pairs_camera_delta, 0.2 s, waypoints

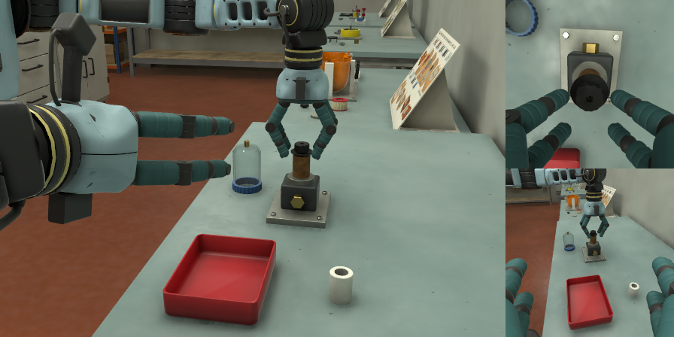R -91 -26 485, 35 -10 93, 93 13 -34, 112, tips 19 -66 131, 19 66 131, -19 66 131, -19 -66 131. L 81 -36 899, 1 93 35, 99 5 -16, 37, tips 18 27 131, 19 -27 131, -19 -26 131, -19 26 131. Base. Camera 410, 0 -93 -35

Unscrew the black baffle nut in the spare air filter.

R: position x=+0 y=+0 z=+0 rotation rx=+0.0 ry=+0.0 rz=+0.1 | L: position x=-10 y=-2 z=+5 rotation rx=+0.1 ry=+32.7 rz=+12.5 grip=-1 thumb thumb_x=+0 thumb_y=+0 thumb_z=+0 index index_x=+0 index_y=+0 index_z=+0 middle middle_x=+0 middle_y=+0 middle_z=+0 ring ring_x=+0 ring_y=+0 ring_z=+0
